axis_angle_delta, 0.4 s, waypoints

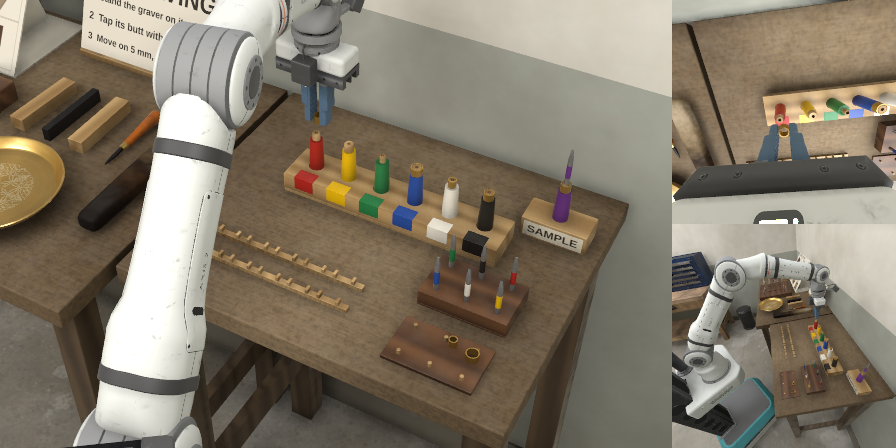R 646 -249 138, 0 0 -100, -61 -79 0, 14. Base. Camera -566 -135 1039, 73 -8 -68, -12 -99 -1

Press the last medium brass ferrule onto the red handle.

position: 0.8 0.2 -1.5; rotation: 0.09 0.12 0.99 1.3; gripper: 0.7
base: 0.0 0.0 0.0
